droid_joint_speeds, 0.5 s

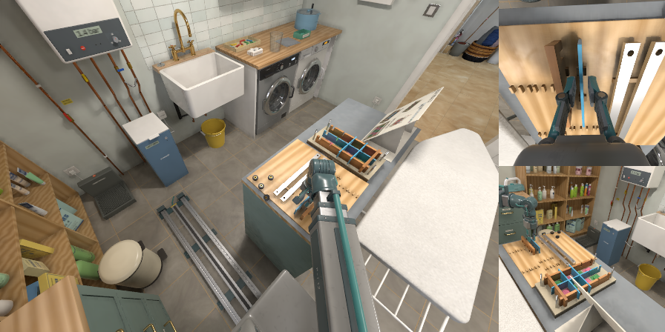R joints -40 90 22 23 0 -90 40, 434 329 895, 0 0 -100, 0 100 0, 20. Torso joints 630. Base. Camera 6 225 1613, 42 45 -79, 73 -68 0

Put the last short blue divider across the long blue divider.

[0.00, -0.01, 0.002, 0.002, 0.00, -0.01, 0.00, 1.00, 0.000, 0.000, 0.000, 0.000]
